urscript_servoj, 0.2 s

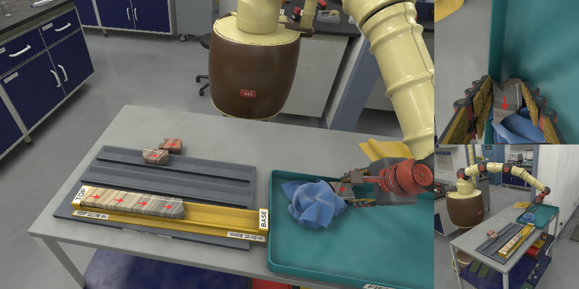R joints -23 71 11 42 8 87 -78, 631 301 48, -52 -8 -85, 84 14 -53, 47. Torso joints 269. Base. Camera 1110 5 583, -74 -9 -67, -15 99 3
servoj([-0.4083, 1.2332, 0.1887, 0.7406, 0.1352, 1.5122, -1.3680])
rq_move(164)
set_torso([0.269])
set_base([0.000, 0.000, 0.0000])

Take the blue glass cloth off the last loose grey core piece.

servoj([-0.4194, 1.1761, 0.2177, 0.7857, 0.1252, 1.4290, -1.3589])
rq_move(176)
set_base([0.000, 0.000, 0.0002])
